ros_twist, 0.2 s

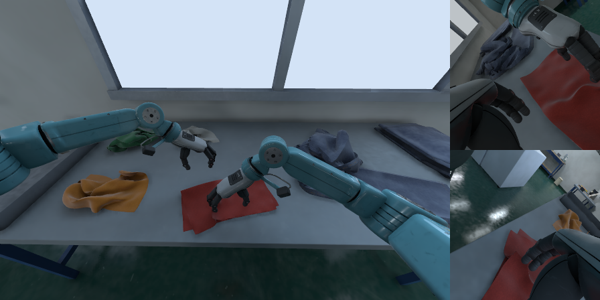R 443 -13 37, -1 3 -100, -17 99 3, 79, tips 16 -4 123, 21 90 126, 4 90 125. L 567 91 88, 0 -4 -100, -17 98 -4, 62, tips 15 -9 125, 22 -86 126, 4 -85 125. Base. Head 0 40. Camera 197 0 468, 77 0 -64, 0 -100 0

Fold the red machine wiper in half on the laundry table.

right_twist: {linear: {x: 0.018, y: -0.121, z: 0.049}, angular: {x: 0.00, y: 0.00, z: -0.40}}
right_gripper: {position: 0.066}
right_thumb: {thumb_x: -0.005, thumb_y: 0.024, thumb_z: 0.002}
right_index: {index_x: 0.000, index_y: 0.000, index_z: 0.000}
right_middle: {middle_x: 0.000, middle_y: -0.008, middle_z: 0.000}
left_twist: {linear: {x: 0.000, y: 0.000, z: 0.000}, angular: {x: 0.00, y: 0.00, z: 0.00}}
left_gripper: {position: 0.062}
left_thumb: {thumb_x: 0.000, thumb_y: 0.000, thumb_z: 0.000}
left_index: {index_x: 0.000, index_y: 0.000, index_z: 0.000}
left_middle: {middle_x: 0.000, middle_y: 0.000, middle_z: 0.000}
cmd_vel: {linear: {x: 0.000, y: 0.000}, angular: {z: 0.00}}
head: {pan: 0.00, tilt: 0.00}
